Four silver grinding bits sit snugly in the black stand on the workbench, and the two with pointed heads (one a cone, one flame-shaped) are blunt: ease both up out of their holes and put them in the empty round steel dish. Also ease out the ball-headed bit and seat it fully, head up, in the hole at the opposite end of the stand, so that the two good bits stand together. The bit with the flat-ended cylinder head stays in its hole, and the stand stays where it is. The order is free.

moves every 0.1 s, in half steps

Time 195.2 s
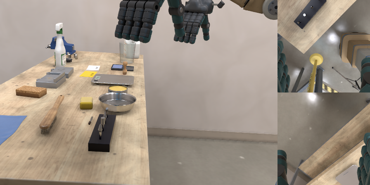C518 R570528553500600500429500429156t500404681i543593684m514593684r486593684l457593684e645490527 L515513419501600500571500571156t500597680i543407683m514407683r486407683l457407683e566458355

R506496499 L508496497t500499500i500501500m500501500r500501500l500501500
L498506496t500494500i500506500m500506500r500506500l500506500
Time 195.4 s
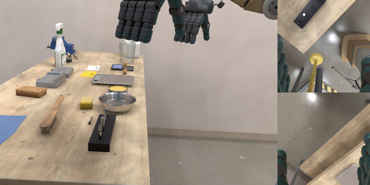C518 R570528553500600500429500429156t500404681i543593684m514593684r486593684l457593684e645490528 L515513419501600500571500571156t500596680i543408684m514408684r486408684l457408684e566458355

L487524493500500502500t500488500i500512500m500512500r500512500l500512500
L475542490t500488500i500512500m500512500r500512500l500512500
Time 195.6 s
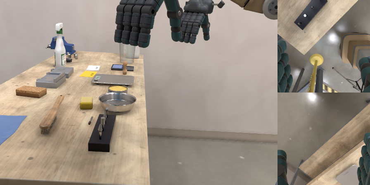C518 R570528553500600500429500429156t500404681i543593684m514593684r486593684l457593684e645490528 L513517419500600500571500571147t500589681i543416684m514416684r486416684l457416684e566462355

L467552489498500504500t500490500i500511500m500511500r500511500l500511500
L465556489t500490499i500511500m500511500r500511500l500511500
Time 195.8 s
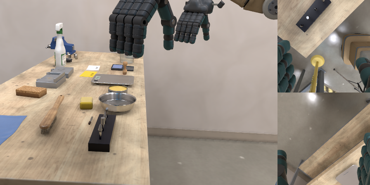C518 R570528553500600500429500429156t500404681i543593684m514593684r486593684l457593684e645490528 L509521418500600500571500571137t500584681i543421684m514421684r486421684l457421684e565469357

L465558489499500506500t500490500i500511500m500511500r500511500l500511500
L465558489499500506500t500490500i500511500m500511500r500511500l500511500
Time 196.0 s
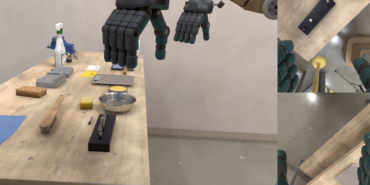C518 R570528553500600500429500429156t500404681i543593684m514593684r486593684l457593684e645490528 L504530417499600499571502570122t500577681i543429684m514429684r486429684l457429684e565475360

L467558489499500506500t500490500i500511500m500511500r500511500l500511500
L465558489499500506500t500490500i500511500m500511500r500511500l500511500
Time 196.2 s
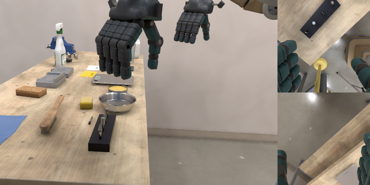C518 R570528553500600500429500429156t500404681i543593684m514593684r486593684l457593684e645490528 L500537416498600499571502570110t500572681i543436684m514436684r486436684l457436684e565481362

L463558490497500508500t500490500i500511500m500511500r500511500l500511500
L463558490t500490500i500511500m500511500r500511500l500511500
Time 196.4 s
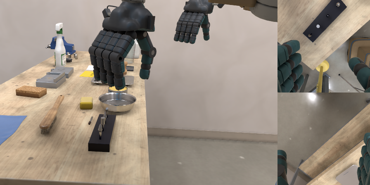C518 R570528553500600500429500429156t500404681i543593684m514593684r486593684l457593684e645490528 L495544415496600498571504570099t500567681i543442684m514442684r486442684l457442684e565486366

L465556489499500506500t500490500i500511500m500511500r500511500l500511500
L465556489499500508500t500490500i500511500m500511500r500511500l500511500
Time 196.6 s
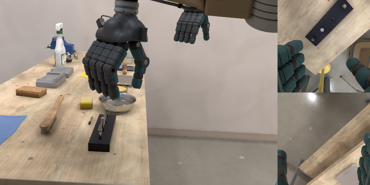C518 R570528553500600500429500429156t500404681i543593684m514593684r486593684l457593684e645490527 L491550414495600498571505570087t500562681i543449684m514449684r486449684l457449684e565490369

L463556490t500490500i500512500m500512500r500512500l500512500
L463556492499498506500t500490500i500512500m500512500r500512500l500512500
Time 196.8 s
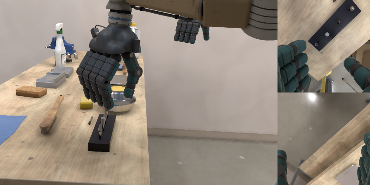C518 R570528553500600500429500429156t500404681i543593684m514593684r486593684l457593684e645490527 L486557412494600498571506570075t500557681i543456684m514456684r486456684l457456684e565494373

L465554491499498506500t500489500i500512500m500512500r500512500l500512500
L471548493499500506500t500489499i500513499m500513499r500513499l500513499
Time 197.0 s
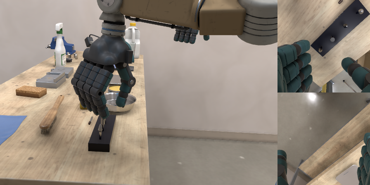C518 R570528553500600500429500429156t500404681i543593684m514593684r486593684l457593684e645490527 L482563412493600497570507571062t500551681i543463684m514463684r486463684l457463684e564497377

L477540492499500506500t500489499i500513499m500513499r500513499l500513499
L487524495499500506500t500488500i500512500m500512500r500512500l500512500
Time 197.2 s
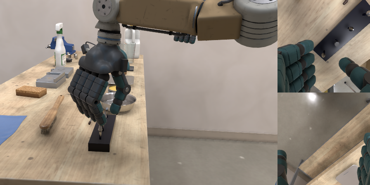C518 R570528553500600500429500429156t500404681i543593684m514593684r486593684l457593684e645490527 L480568411492600497570508571048t500545680i543471683m514471683r486471683l457471683e564499381

L498506496t500488500i500505500m500505500r500505500l500505500
Lt500488500i500505500m500505500r500505500l500505500
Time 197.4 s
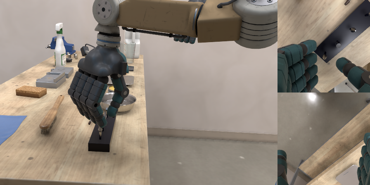C518 R570528553500600500429500429156t500404681i543593684m514593684r486593684l457593684e645490527 L479569411491600497570509570039t500540681i543475684m514475684r486475684l457475684e564499381

Lt500487500
Lt500491500i500501500m500501500r500501500l500501500
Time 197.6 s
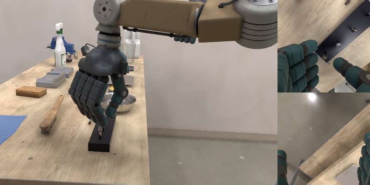C518 R570528553500600500429500429156t500404681i543593684m514593684r486593684l457593684e645490527 L479568411490599497570509570029t500532681i543477683m514477683r486477683l457477683e564499381

Lt500495498i500503499m500503499r500503499l500503499
Lt500497500i500501500m500501500r500501500l500501500
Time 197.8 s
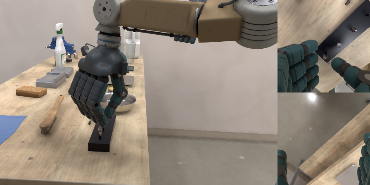C518 R570528553500600500429500429156t500404681i543593684m514593684r486593684l457593684e645490527 L479568411490599497570509570025t500529680i543478683m514478683r486478683l457478683e564499381

L506490499t500498499
Lt500493499i500502500m500502500r500502500l500502500
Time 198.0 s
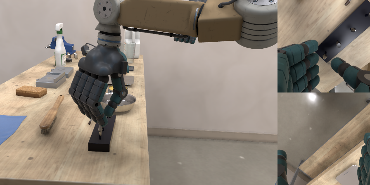C518 R570528553500600500429500429156t500404681i543593684m514593684r486593684l457593684e645490527 L479568411490599497570509570024t500529680i543478683m514478683r486478683l457478683e564499381

Lt500498500i500499500m500499500r500499500l500499500
Li500501500m500501500r500501500l500501500
Lt500495499i500502500m500502500r500502500l500502500
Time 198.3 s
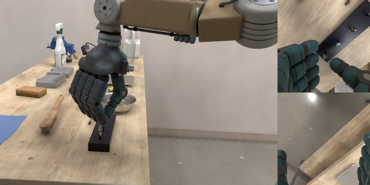C518 R570528553500600500429500429156t500404681i543593684m514593684r486593684l457593684e645490527 L480568411490599497570509570021t500526680i543479683m514479683r486479683l457479683e564499381

Lt500500501i500499500m500499500r500499500l500499500
L506506495t500500501
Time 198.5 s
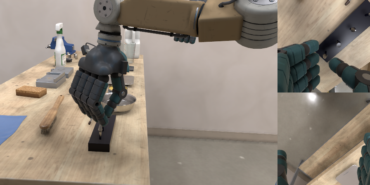C518 R570528553500600500429500429156t500404681i543593684m514593684r486593684l457593684e645490527 L479568411490599497570509570020t500525680i543479683m514479683r486479683l457479683e564499381

L509526491
L511540489
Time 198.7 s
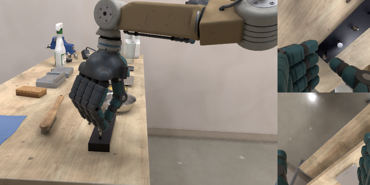C518 R570528553500600500429500429156t500404681i543593684m514593684r486593684l457593684e645490527 L480572410490599497570509570022t500526680i543478683m514478683r486478683l457478683e565500381

L509540493
L506530495
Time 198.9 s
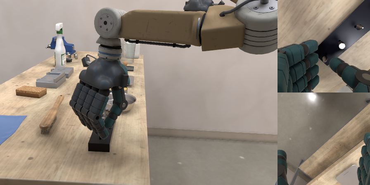C518 R570528553500600500429500429156t500404681i543593684m514593684r486593684l457593684e645490527 L480577409490599497570509570022t500526681i543478683m514478683r486478683l457478683e566502382

L506520499
L504508500
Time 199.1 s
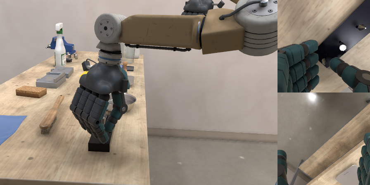C518 R570528553500600500429500429156t500404681i543593684m514593684r486593684l457593684e645490527 L480579409490599497570509570022t500526681i543478683m514478683r486478683l457478683e566503383

L506500499
hold
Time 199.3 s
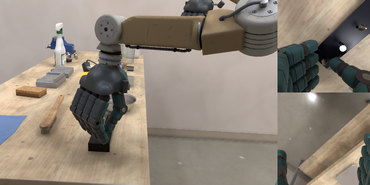C518 R570528553500600500429500429156t500404681i543593684m514593684r486593684l457593684e645490527 L481580409490599497570509570022t500526681i543478683m514478683r486478683l457478683e566503383

hold
L504494500t500499500
Lt500495500i500504500m500504500r500504500l500504500
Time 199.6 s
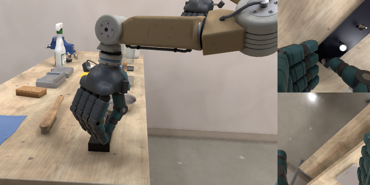C518 R570528553500600500429500429156t500404681i543593684m514593684r486593684l457593684e645490527 L481580409490599497570509570022t500526681i543478683m514478683r486478683l457478683e566503383

hold
Lt500495500i500504500m500504500r500504500l500504500
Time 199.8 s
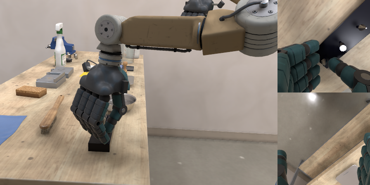C518 R570528553500600500429500429156t500404681i543593684m514593684r486593684l457593684e645490527 L480580409490599497570509570015t500522681i543481683m514481683r486481683l457481683e566503383

Lt500495500i500504500m500504500r500504500l500504500
Lt500495500i500504500m500504500r500504500l500504500
Lt500495500i500504500m500504500r500504500l500504500
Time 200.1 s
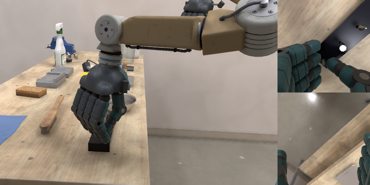C518 R570528553500600500429500429156t500404681i543593684m514593684r486593684l457593684e645490527 L481580409490599497570509570010t500520681i543484683m514484683r486484683l457484683e566503383

Lt500495500i500504500m500504500r500504500l500504500
Lt500500499i500504500m500504500r500504500l500504500
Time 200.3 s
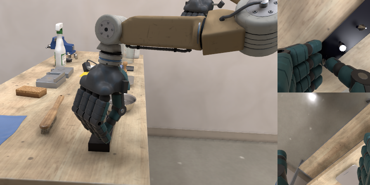C518 R570528553500600500429500429156t500404681i543593684m514593684r486593684l457593684e645490527 L481580409490599497570509570006t500518681i543486683m514486683r486486683l457486683e566503383

Li500504500m500499500r500504500l500504500
Lt500500499i500505500r500505500l500505500
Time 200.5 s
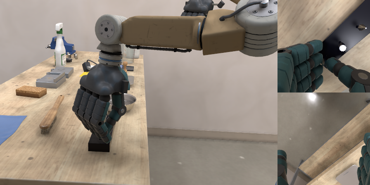C518 R570528553500600500429500429156t500404681i543593684m514593684r486593684l457593684e645490527 L481580409490599497570509570005t500519681i543488683m514488683r486488683l457488683e566503383

Li500505500r500505500l500505500
Lt500497499i500501500m500501500r500501500l500501500
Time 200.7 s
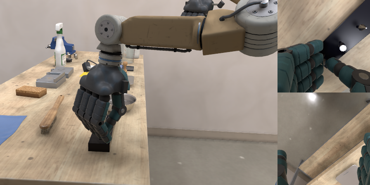C518 R570528553500600500429500429156t500404681i543593684m514593684r486593684l457593684e645490527 L480580409490599497570509570005t500519680i543489684m514489684r486489684l457489684e566503383

Lt500493498i500501499m500501499r500501499l500501499
Lt500489496i500503498m500503498r500503498l500503498
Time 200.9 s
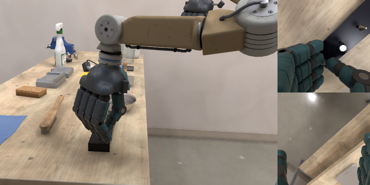C518 R570528553500600500429500429156t500404681i543593684m514593684r486593684l457593684e645490527 L480580409490599497570509570005t500519680i543489684m514489684r486489684l457489684e566503383

Lt500489496
Li500504498m500504498r500504498l500504498
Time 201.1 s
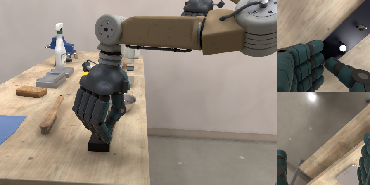C518 R570528553500600500429500429156t500404681i543593684m514593684r486593684l457593684e645490527 L480580409490599497570509570003t500517680i543489683m514489683r486489683l457489683e566503383

Lr500504499l500504499
L506494499i500504499
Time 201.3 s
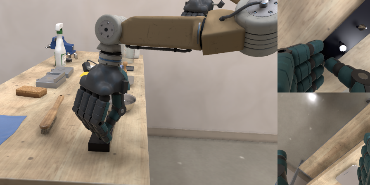C518 R570528553500600500429500429156t500404681i543593684m514593684r486593684l457593684e645490527 L481580409490599497570509570002t500517680i543489683m514489683r486489683l457489683e566503383

hold
hold
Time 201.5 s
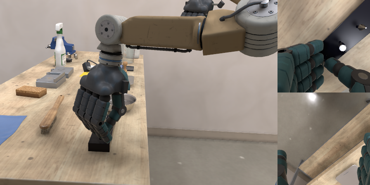C518 R570528553500600500429500429156t500404681i543593684m514593684r486593684l457593684e645490527 L481580409490599497570509570002t500517680i543489683m514489683r486489683l457489683e566503382

L506492499
L506480499
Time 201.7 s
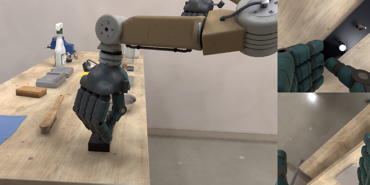C518 R570528553500600500429500429156t500404681i543593684m514593684r486593684l457593684e645490527 L481579409490599497570509570002t500517680i543489683m514489683r486489683l457489683e566503382

L504466500
L504452502500502500500
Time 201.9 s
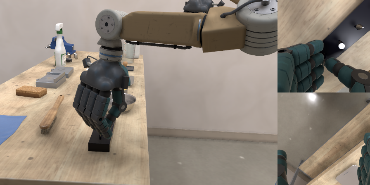C518 R570528553500600500429500429156t500404681i543593684m514593684r486593684l457593684e645490527 L481576409490599497570510570002t500517680i543489683m514489683r486489683l457489683e566502381

L505442512502504502500
L510430535506508501500
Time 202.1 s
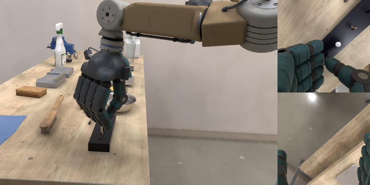C518 R570528553500600500429500429156t500404681i543593684m514593684r486593684l457593684e645490527 L481569411489599498572509569002t500517680i543489683m514489683r486489683l457489683e566501379

L512422559508512503500
L514430579511516505500
